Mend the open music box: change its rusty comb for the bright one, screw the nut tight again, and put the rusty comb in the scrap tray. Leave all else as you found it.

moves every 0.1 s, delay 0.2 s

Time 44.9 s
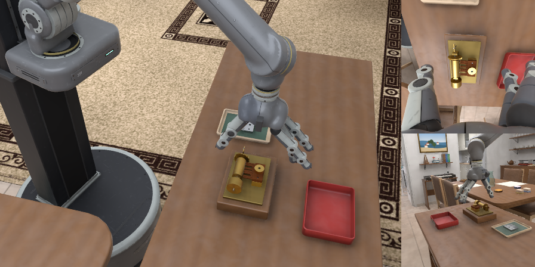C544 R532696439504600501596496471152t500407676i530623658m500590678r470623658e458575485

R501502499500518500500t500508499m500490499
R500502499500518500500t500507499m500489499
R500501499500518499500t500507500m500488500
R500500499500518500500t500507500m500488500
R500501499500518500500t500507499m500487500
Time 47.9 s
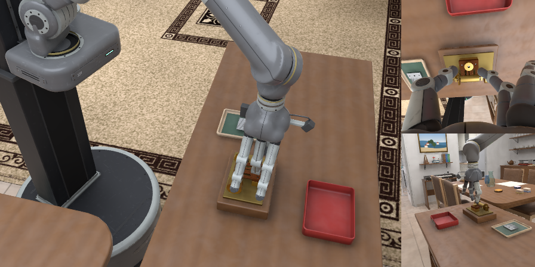C544 R537698435499600496456496410044t500465676i530622659m500532678r470622659e468583495

R499501502500518500500
R499501501499518500500
R499501501499518500500
R498502501500518500500
R498502501500518500500
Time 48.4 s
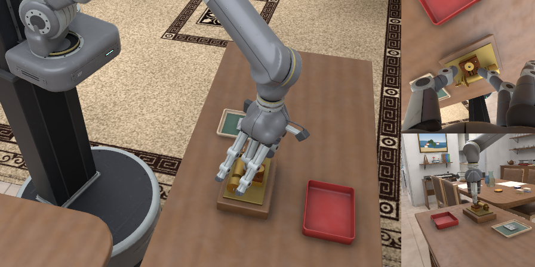C544 R538699435498600496425496434044t500465676i530622659m500532678r470622659e471584499

R499502500500518500500
R500501500500518500500
R500501501500518500500
R499501501499518500500
R498502502499518500500
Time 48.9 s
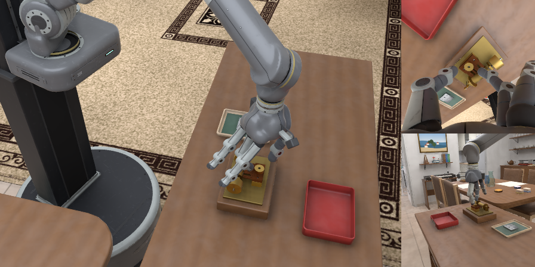C544 R538699434496600498408496462044t500465676i530622659m500532678r470622659e473586501

R498502501500518500500
R499501501500518499500
R499501501500518500500
R499501502500518500500
R499502501499518500500
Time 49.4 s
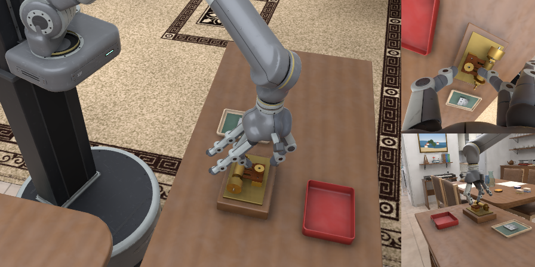C544 R539700433496600499400496497044t500465676i530622659m500532678r470622659e475588504

R498502501500518500500
R498501501500519500500
R499501500500518500500
R499502501500518500500
R499502501499518500500
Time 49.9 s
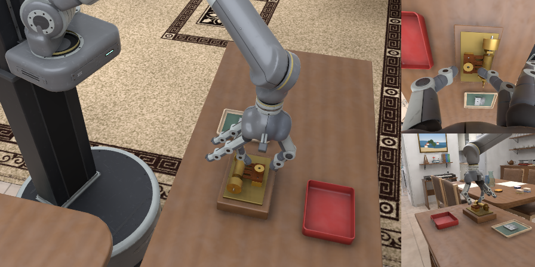C544 R538701433496600500406496533044t500465676i530622659m500532678r470622659e477591507

R499501501499513500500e509517500
R499500501500505500500
hold
hold
Rt500501500i500502498m500499500r500502498
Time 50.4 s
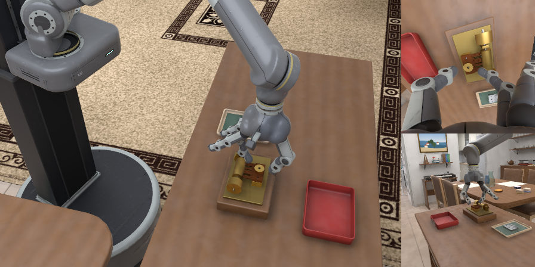C544 R538701432496600501417496556044t500465676i530622659m500532678r470622659e479594510

R499503501t500505500m500495500
R499505500
R498506500t500501500m500500501
R498506500t500509498i500502499m500488497r500502498
R499505501t500502500i500503497m500499500r500503497
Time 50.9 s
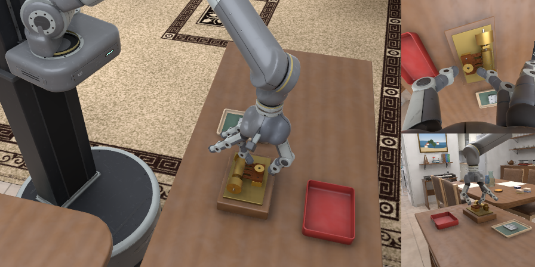C544 R538702432495600501417495555038t500468676i530622660m500529678r470621660e479595509

R499505501t500509498i500501499m500487496r500502498
Rt500499501i500502498m500504501r500505496
Rt500498501
Rm500507502
Ri500501499r500502498
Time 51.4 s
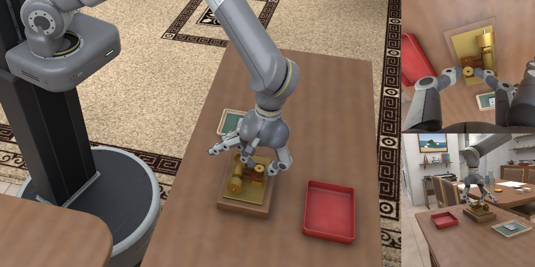C544 R538705432495600501417495555024t500474675i530623658m500521676r470621661e480596509

Rt500504500m500497500
R499501501t500505500
R499501500t500505500m500495500
R499501500t500505500m500496500
Rt500505500m500496500
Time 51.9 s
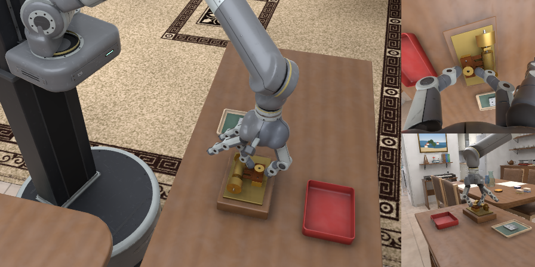C544 R538705432496600501417496555027t500474676i530624657m500524678r470625657e480596509

Rt500505500m500496500
Rt500501500m500499500
Rt500505498i500497502m500492497r500497503
Rt500510496i500493506m500484494r500493506
Rt500514494i500493506m500478491
Ri500492506r500493506
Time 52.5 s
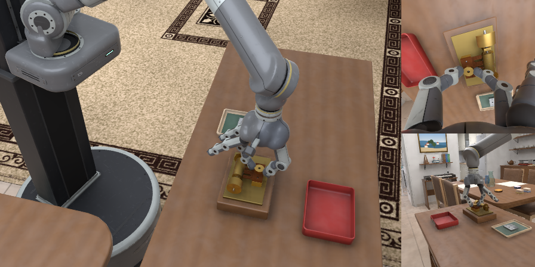C544 R538705432496600501417496555019t500478676i530623658m500521678r470624657e480596509

Rt500514495i500492506r500492506
R499500501500493500500i500492506r500492506
R499500501500486500500i500492505r500492506
R499499501500483499500i500492505m500479492r500492505
R499499501500483499500i500492505r500493504
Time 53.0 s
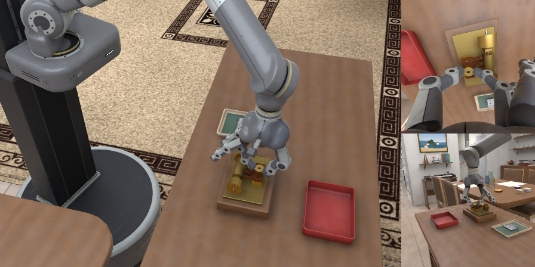C544 R538705432495600501413495549017t500479675i530612667m500520677r470612667e480596508

R499500501499483500500i500492505r500497502
R499500501499483500500i500492504r500495503
R499500501500484500500
R499500500500484500500i500495502r500497501
R499500500500483500500i500496502r500499501
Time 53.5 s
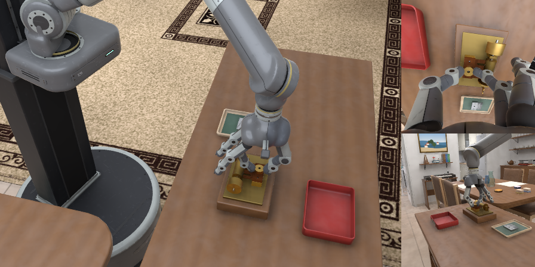C544 R538705432495600499401496515017t500479675i530598675m500520677r470603673e477593505

R499499500500483499500r500498501
R498500500500483499500
R498500501500485500500r500501499
R498500501500491500500r500500499
Rr500499500
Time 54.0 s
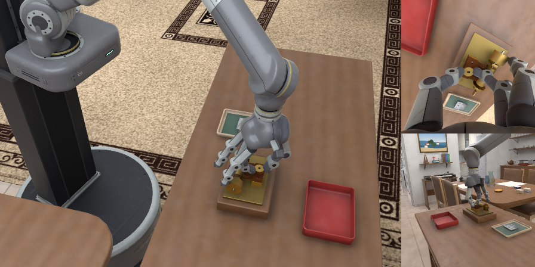C544 R538705433496600498401496486017t500479676i530596676m500520677r470600675e476591503

hold
Rr500495502
Ri500508496r500508495
Ri500509495
Ri500509495r500509495
Ri500509495r500509495
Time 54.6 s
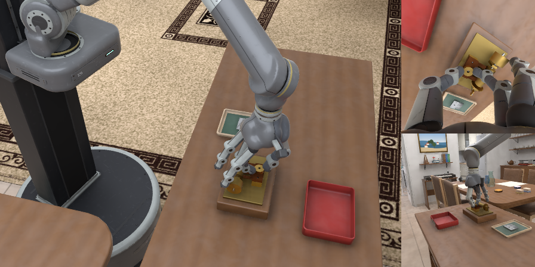C544 R538705433496600498402496481017t500479676i530602673m500520678r470604672e475590502

Ri500509494r500509494
Ri500509494r500508494
Ri500508494r500508494
Ri500508494r500508494
hold
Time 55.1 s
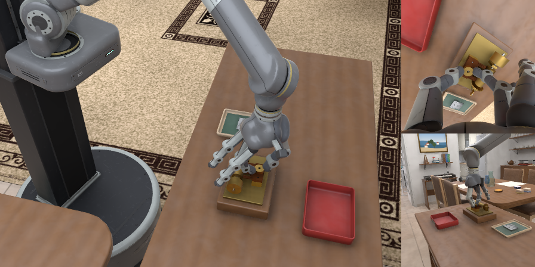C544 R538705433496600498402496481017t500479676i530614665m500520678r470615665e475590502

hold
R499500500500485500500
R499500500500470500500
R499500499499466499500i500505495r500505496
R499500499499465499500m500482493
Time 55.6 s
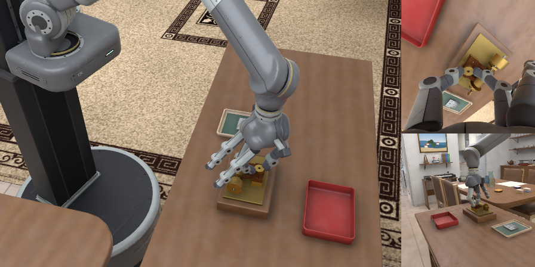C544 R538705434496600498406495466018t500479676i530620661m500521678r470621660e475590501

R499501499500463499500t500512496m499479492
R500502498500463499500t500512496i500502499m499477491
R501502496499463499500i500500501m498475491
R503502498499463499500i500500501m500480493
R504502500499464499500m500490497
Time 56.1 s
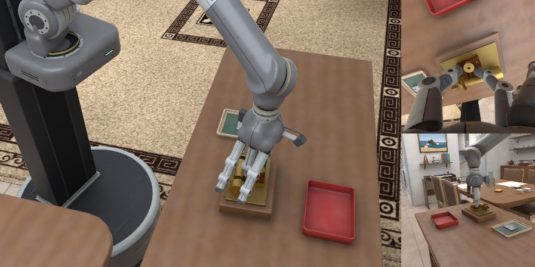C544 R536705435498600497444496417025t500475677i530626656m500523679r470626656e471586496

R505501501500464499500i500502498m500489497
R505501502500464499500i500501499
R505501501500464498500m500493498
R505501503500464498500m500496499
R504501504500465499500m500499500
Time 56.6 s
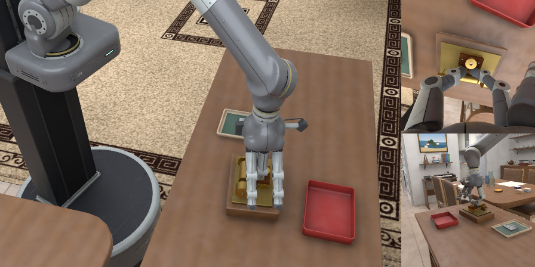C544 R534705434501600496507496400004t500485674i530626656m500513676r470626656e467584490

R504501505500465500500
R504501506500465500500
R504501507501465499500
R503501507501468499500
R502501507501480500500
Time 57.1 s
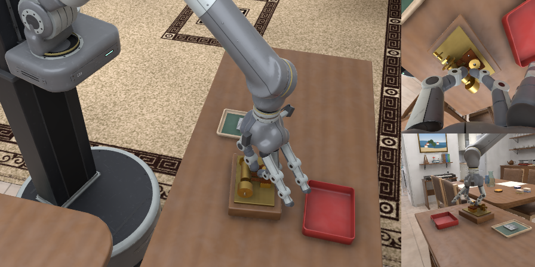C544 R534705433503600497567496426002t500488673i530626656m500513676r470626656e464583485

R503501508501492500500m500497499
hold
Rm500498499
hold
R501501507
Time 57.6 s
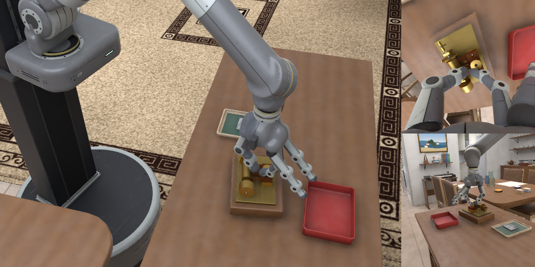C544 R534705432504600498583496444002t500488673i530626656m500513676r470626656e462583482

R499501505
R498499503
R497496502
R498492502
R500490501
R502490500
R506492500
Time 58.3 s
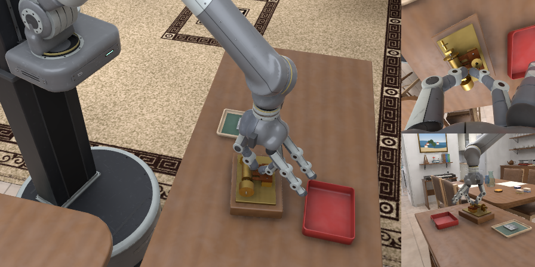C544 R533703432504600499583496444001t500488673i530626656m500512676r470626656e461581482

R509493501
R506497502
hold
R499500501
hold
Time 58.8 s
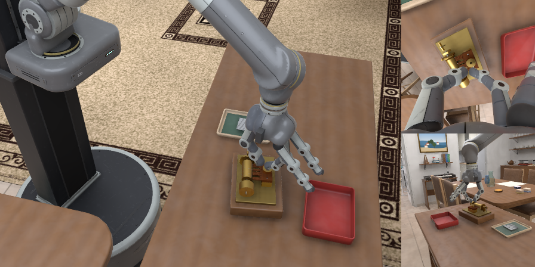C544 R537699432504600499583496444001t500488673i530626656m500511676r470626656e462582483

Rt500489503i500499501m500509502r500499501
R499501501500503500500t500483503m500516502
R499501502500508500500m500515502
R500501502500512500500
R500501502500515500500
R500501502500516500500
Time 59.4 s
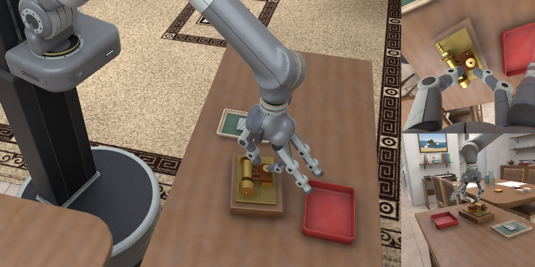C544 R537699432504600499578496438028t500474676i530625657m500525678r470625657e463583483

R500501502500516500500
R500501502499516500500
R500502502499516500500
R500502502500516500500
R501501501500516499500
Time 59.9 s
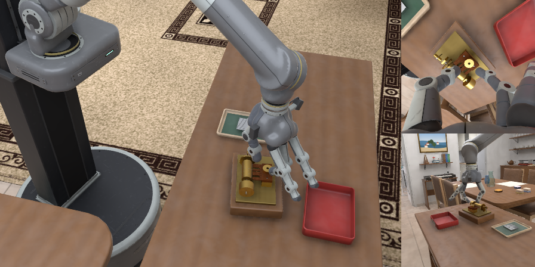C544 R538700433503600497558496418033t500471676i530625657m500527678r470625657e464583485

R500501501500515499500
R500502502500516500500
R500502502500516500500
R501501502500516500500
R500500502500516500500
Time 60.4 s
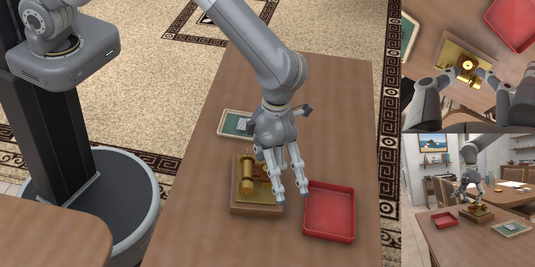C544 R539700434503600497530496405033t500471676i530625657m500527678r470625657e466584487

R500501502500516500500
R501501502500516500500
R501501501499515500500
R500502501499512500500
R499502502500509500500
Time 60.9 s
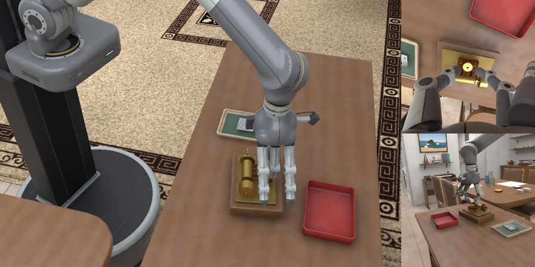C544 R541701434501600496498496400033t500471676i530625657m500527678r470625657e468586490

hold
R499500501
hold
hold
R499502501
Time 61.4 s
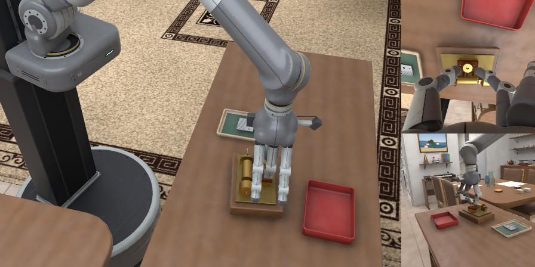C544 R541701434501600496485496401033t500471676i530625657m500527678r470625657e469586491

R499504502
R498505502
R498506501
R499506501
R500506501
R500505501
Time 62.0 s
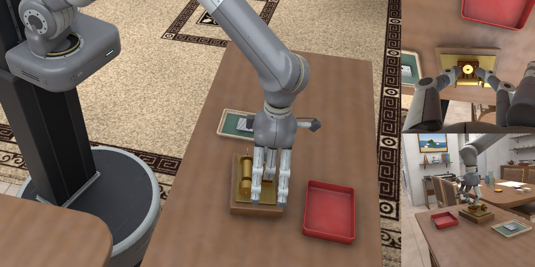C544 R541703434500600496485496401033t500471676i530625657m500527678r470625657e470587491

R499504501
hold
Rm500501501
hold
hold
Rt500505500m500497501
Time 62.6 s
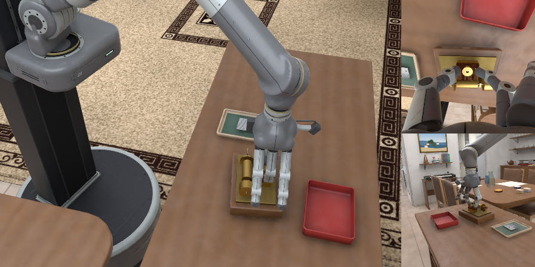C544 R542705434501600496485496401032t500471676i530625657m500527677r470625657e470588491

Rm500496501
Rt500505500
Rt500501500m500495500
Rm500494500
hold
Rt500501500m500499500
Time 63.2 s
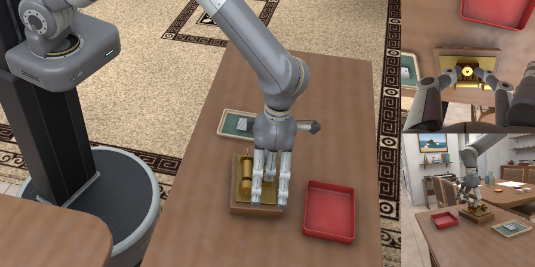C544 R542705434501600495485495401026t500473676i530625657m500522678r470625657e470588491

Rt500508498i500498502m500490497r500498502
Rt500515495i500495505m500481492r500494505
Rt500519493i500492507m500475489r500491507
Ri500492507r500492507
Rt500518493i500492506m500476490r500492506
Ri500491506r500492506
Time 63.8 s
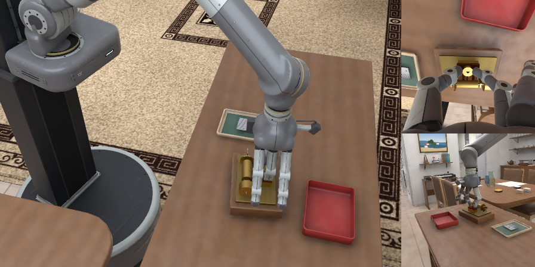C544 R542705434501600496485496401021t500475676i530618663m500519677r470617663e470588490

Ri500493505r500492506
Ri500492505r500492505
Ri500492505r500494504
Rr500498501
Ri500494503r500497502
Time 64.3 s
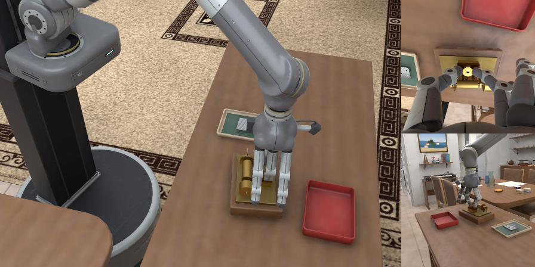C544 R542705434501600496485497401021t500475676i530608670m500519677r470607671e470588490

hold
Ri500496502
R498501500i500496502r500499500
R498500500
hold
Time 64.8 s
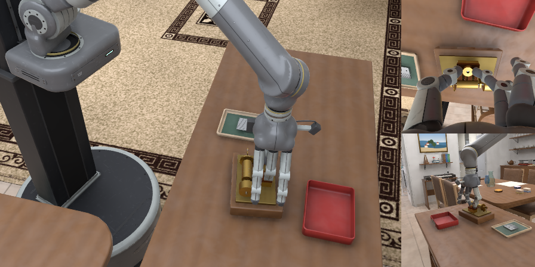C544 R542705434501600496485497401021t500475676i530599674m500519677r470603673e470588490

Ri500497501r500497501
Rr500496502
Rr500495502
Ri500499500r500495502
hold
Rt500517494i500503499m500479492r500501500
Rt500509497i500514493m500490497r500513493
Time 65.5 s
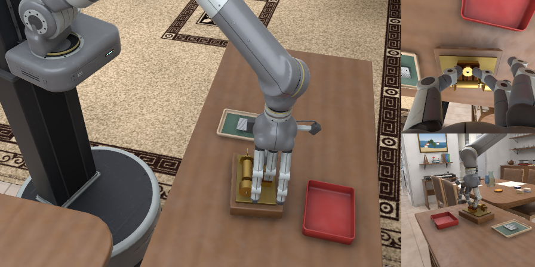C544 R542705434501600497485497401021t500475676i530594676m500519677r470596676e470588490

Rt500500499i500519489m500503500r500523486
R497499501t500496500i500520487m500508501r500522485
Ri500517488m500509501r500516489
R499500501t500496500i500512491r500509492
Rt500498500i500508493m500502501
hold
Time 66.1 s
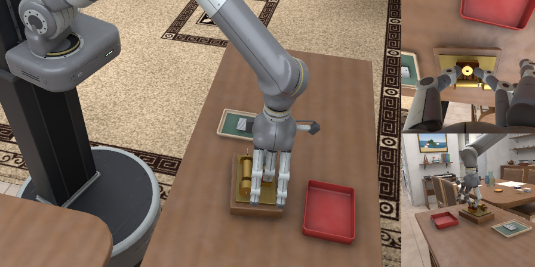C544 R541705434501600496485496401029t500472676i530617663m500525677r470619661e470588490

Rt500501500r500502499
hold
Ri500501500
hold
hold
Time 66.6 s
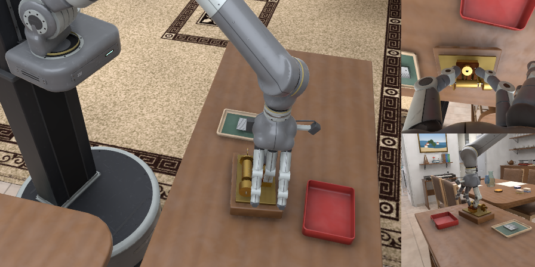C544 R541704434501600496485496401032t500471676i530624657m500527678r470625656e470588490

Rt500505500m500494500
hold
Rt500505500
Rt500501500m500494500
Rt500499500m500494500
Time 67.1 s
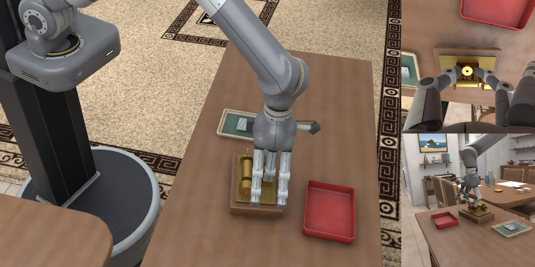C544 R541704434501600496485496401026t500474676i530625657m500524678r470625657e470588491

hold
Rt500506498i500499501m500493497r500499501
Rt500508498i500496504m500492496r500496503
Rt500509498i500494505m500490496r500494505
Rt500508498i500493506m500489496r500494505
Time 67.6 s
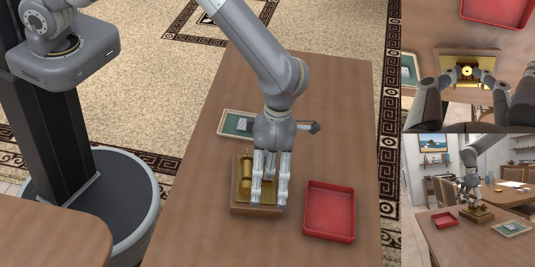C544 R541704434501600496485496401020t500475676i530625657m500518678r470625657e470588490

Rt500508497i500494505m500487495r500492506
Rt500509497i500493505m500486495r500492506
Ri500495504m500485494r500492506
Rt500510497i500495503m500483494r500492505
Rt500511496i500495504m500482493r500493505
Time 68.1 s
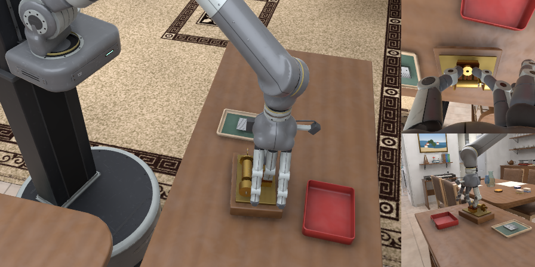C544 R541705434501600496485496401018t500477675i530615665m500519678r470614666e470588490

hold
R499500501500498500500t500512496i500495503m500481492r500494503
R499500500500495500500t500513496i500499500m500480492r500496502
R499500500499493500500t500514495m500479491r500497502
R499500500499491500500i500496502r500494503
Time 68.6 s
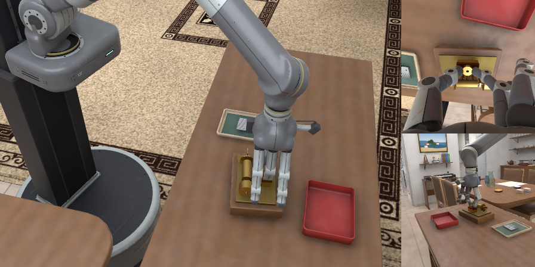C544 R541705434501600496486496401018t500477675i530609670m500518678r470606671e470588490

R499500501500488500500i500492504m500479491r500495503
R499500501500487499500i500492505r500497501
R499500501500488499500i500493504r500497501
R499500501500488500500i500494503
R499500501500487500500i500497501r500497501
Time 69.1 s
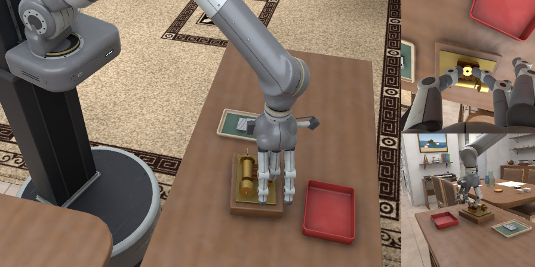C544 R541705434502600496505496400017t500477675i530602673m500518678r470599675e469587489

R499500501499487500500i500498501r500498501
R499500502499488500500i500497501
R499500501500488500500
R499500501500487500500
R499500501500487500500
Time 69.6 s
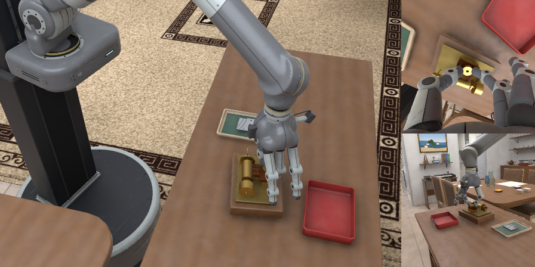C544 R541705434502600496529496404017t500477675i530597676m500518678r470595676e468587487

R498500501500488500500
R498500501500489500500
R498500501500490500500
R498500501500492500500
R498500501500495500500
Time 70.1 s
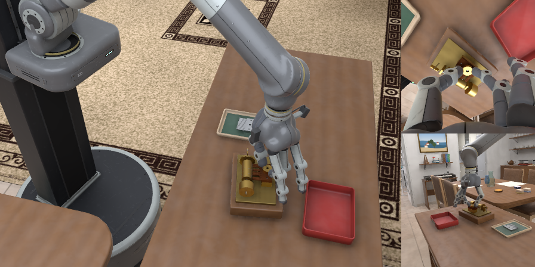C544 R540705434503600497553496415017t500477675i530594677m500518678r470595676e467586485

R498500502500497500500
hold
hold
R498500502500498500500
R498500502500496500500
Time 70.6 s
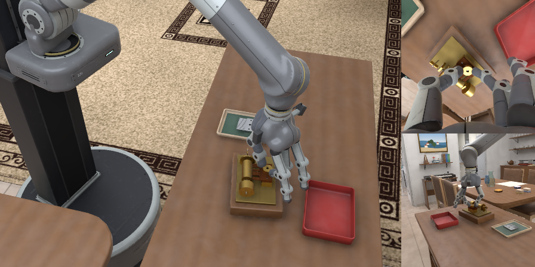C544 R540705434503600498559496419017t500477675i530594677m500518678r470595676e467586484

R499500502500494499500
R499500502500492499500
R498500502500489500500
R499500502500488500500
R498499501500487500500
